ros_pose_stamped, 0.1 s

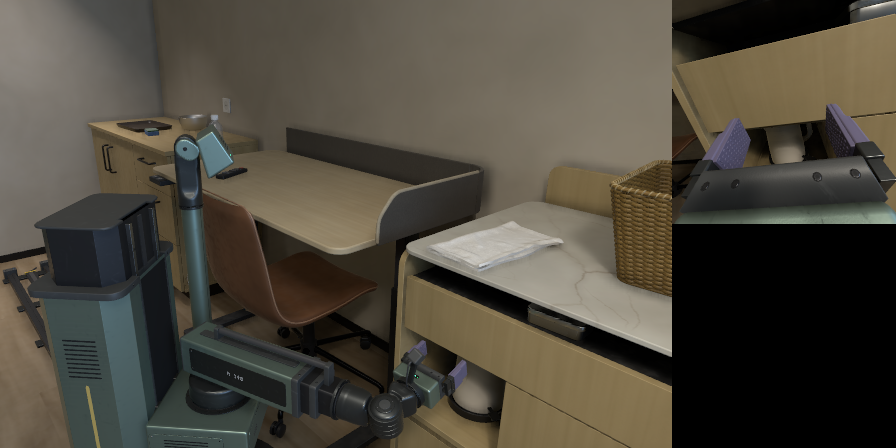R 565 -47 278, 64 72 26, 75 -66 0, 94. Base. Camera 418 -1002 915, -8 94 -33, 100 9 0
pose: {position: {x: 0.5648, y: -0.0474, z: 0.2782}, orientation: {x: -0.556, y: -0.250, z: -0.723, w: 0.326}}
gripper: {position: 0.0936}
base: {forward: 0.0000, left: 0.0000, turn_left: 0.000}

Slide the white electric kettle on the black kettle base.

pose: {position: {x: 0.5648, y: -0.0474, z: 0.2530}, orientation: {x: -0.550, y: -0.247, z: -0.727, w: 0.328}}
